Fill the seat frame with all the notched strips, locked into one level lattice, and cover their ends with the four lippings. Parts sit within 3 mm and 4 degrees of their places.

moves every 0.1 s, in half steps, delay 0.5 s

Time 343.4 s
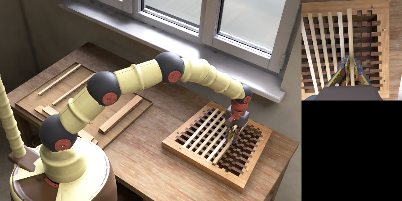C543 R589829540500600499580500439013e509699504

hold
hold
hold
hold
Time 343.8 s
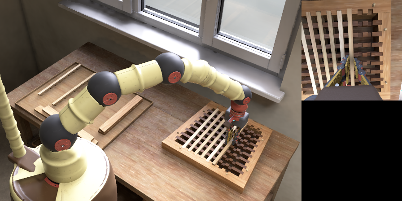C543 R588831540500600499580500439013e509700504

hold
hold
hold
R498498499498500499514
R498498499498500499507
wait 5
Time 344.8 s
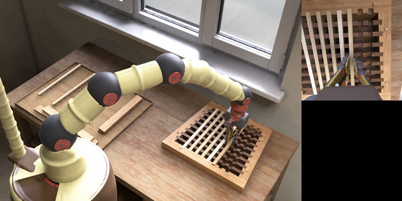C543 R589831540500600499580500439013e509701504

hold
hold
hold
hold
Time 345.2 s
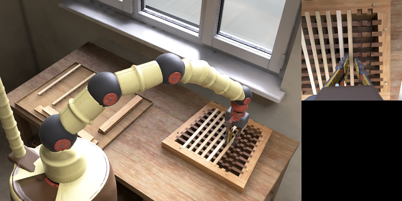C543 R589831539500600499580499439020e509701504

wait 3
R497492501
R497482501
R496466500
R490454501
R477452508
